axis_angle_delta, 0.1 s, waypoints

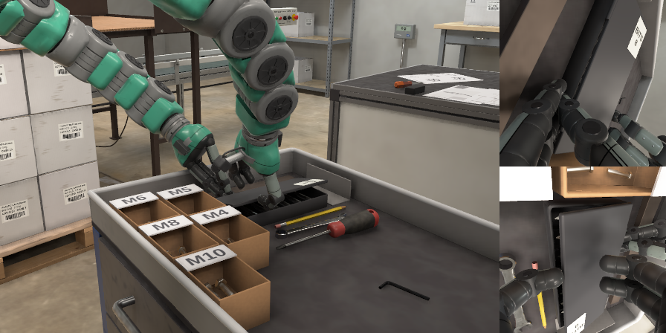R 752 34 867, 21 42 -88, -11 91 41, 33, tips 0 -27 130, 12 23 131, -12 23 131. L 761 119 855, 38 -71 -59, 34 -49 80, 0, tips 0 -23 143, 12 -26 158, -12 -26 158. Camera 249 -690 1224, 53 78 -33, 83 -56 0

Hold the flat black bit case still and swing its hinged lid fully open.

right position: 0.1 1.3 2.4; rotation: -0.60 -0.79 -0.10 1.1; gripper: 1.6; thumb: 0.0 0.7 -0.2; index: 0.0 0.0 0.0; middle: 0.0 0.0 0.0
left position: 0.0 -0.2 -0.2; rotation: -0.49 0.07 0.87 0.3; thumb: 0.0 -1.4 -1.0; index: 0.0 1.1 -0.1; middle: 0.0 1.9 -0.3
